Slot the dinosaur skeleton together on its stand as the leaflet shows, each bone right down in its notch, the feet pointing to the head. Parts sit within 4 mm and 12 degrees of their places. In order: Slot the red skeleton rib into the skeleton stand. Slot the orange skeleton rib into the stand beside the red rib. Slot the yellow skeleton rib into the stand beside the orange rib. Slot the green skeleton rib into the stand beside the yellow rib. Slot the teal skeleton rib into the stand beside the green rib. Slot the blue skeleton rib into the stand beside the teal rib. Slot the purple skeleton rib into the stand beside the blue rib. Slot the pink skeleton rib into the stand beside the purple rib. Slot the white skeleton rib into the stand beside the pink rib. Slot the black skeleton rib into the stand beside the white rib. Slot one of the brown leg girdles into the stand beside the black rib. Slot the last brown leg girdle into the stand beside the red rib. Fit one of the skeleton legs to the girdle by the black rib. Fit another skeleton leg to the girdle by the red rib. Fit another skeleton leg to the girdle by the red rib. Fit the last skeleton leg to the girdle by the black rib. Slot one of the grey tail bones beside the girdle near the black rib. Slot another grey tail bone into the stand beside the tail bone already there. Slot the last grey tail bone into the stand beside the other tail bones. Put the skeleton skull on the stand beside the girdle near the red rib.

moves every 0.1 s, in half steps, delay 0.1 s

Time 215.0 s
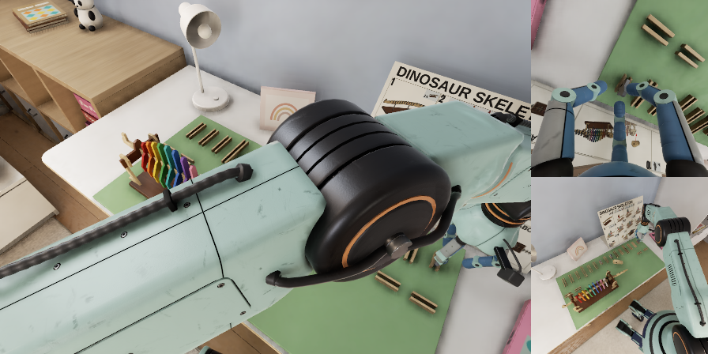C551 R592636311499600500419500558029t500473647i518510647m482510647e516545282

R500514500t500503500i501500500m499500500
hold
hold
Ri501501500
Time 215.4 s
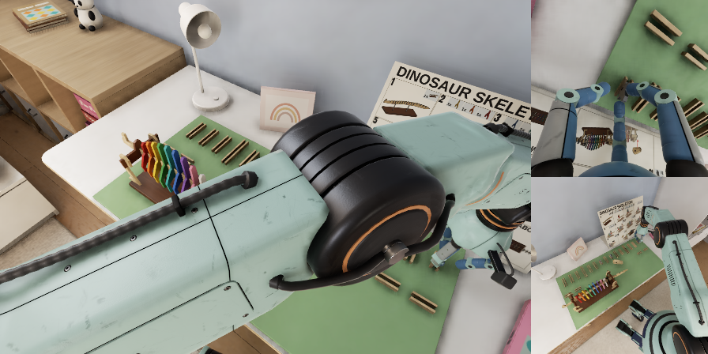C551 R592639311499600500419500558027t500476646i517510646m483510646e516547282

Ri497499500m503499500
Rt500499500
hold
Ri497499500m503499500
Ri497498500m502498500
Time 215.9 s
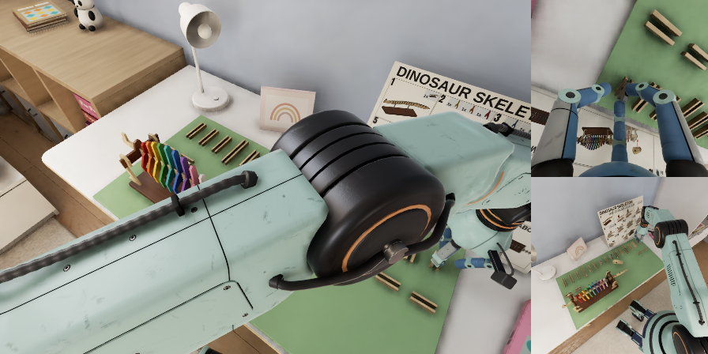C551 R592639311500600500419500558024t500477647i516509647m484510646e516547282

Rm502498500
Ri498498500m502498500
Ri497498500m503499500
Rm503499500
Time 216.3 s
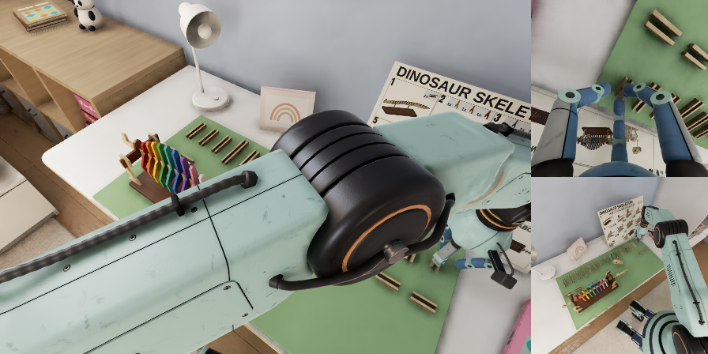C551 R592639311500600500419500558020t500477647i514507647m486508647e516547282

Ri497499500
Ri496499500m503499500
Rm503500500
Ri496500499m504500500
R500500500m505500499
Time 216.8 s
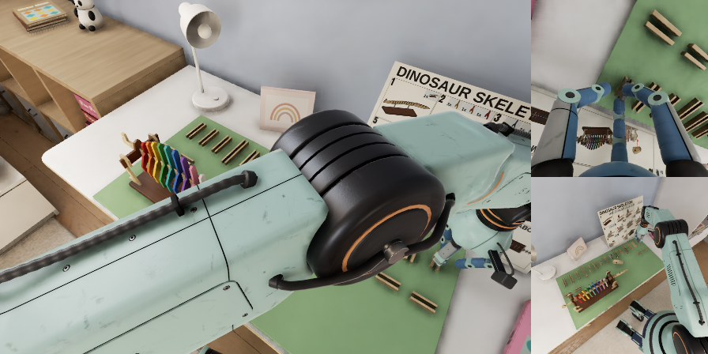C551 R592639311500600500419500558019t500477647i513507648m487507647e516547282

R500490500
R499478502
R486462502
R469454504
